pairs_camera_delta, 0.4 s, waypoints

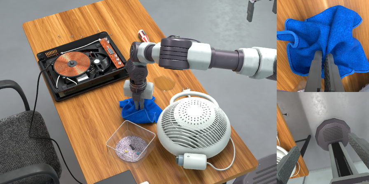R 476 -301 1769, 4 68 73, 92 -32 24, 104. L 6 67 1850, 4 68 73, 98 12 -17, 8. Camera 2171, -4 -68 -73

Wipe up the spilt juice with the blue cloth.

R: position x=+0 y=+0 z=+0 | L: position x=+1 y=-18 z=-14 rotation rx=+0.2 ry=-0.4 rz=+0.0 grip=-3
